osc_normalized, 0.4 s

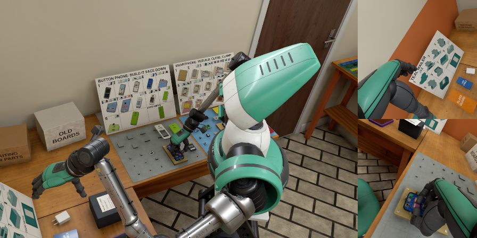R 206 -357 843, -11 19 -98, 86 51 0, 1, tips 17 34 106, 18 57 108, 6 44 67, -10 41 60, -22 41 54. L 530 277 1293, 0 0 -100, -100 0 0, 96, tips 15 12 123, 21 -106 124, 4 -106 125, -13 -107 122, -28 -104 102. Base. Camera 237 854 2098, 0 -76 -64, -99 -8 11

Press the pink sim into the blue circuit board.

[0.001, 0.002, -0.005, 0.021, 0.011, 0.001, 1.00, 0.000, 0.000, 0.000, 0.000, 0.000, 0.000, 0.000, 0.000, 0.000, 0.000, 0.000, 0.000, 0.000, 0.000, 0.000, 0.000, 0.000, 0.000, 0.000, 0.000, 0.000, -1.00, 0.000, 0.000, 0.000, 0.000, 0.000, 0.000, 0.000, 0.000, 0.000, 0.000, 0.000, 0.000, 0.000, 0.000, 0.000, 0.000, 0.000, 0.000]
